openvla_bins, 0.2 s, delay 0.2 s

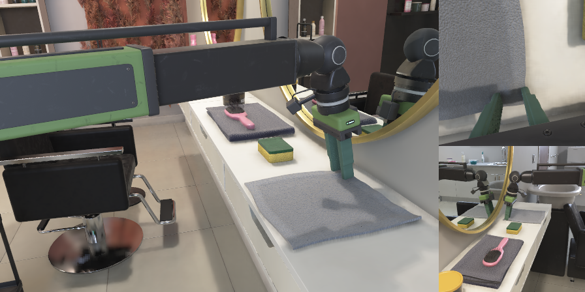R 270 50 786, 25 89 39, -25 -33 91, 33. Camera 358, -5 -93 -36

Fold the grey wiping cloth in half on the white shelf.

129 129 125 128 128 128 39
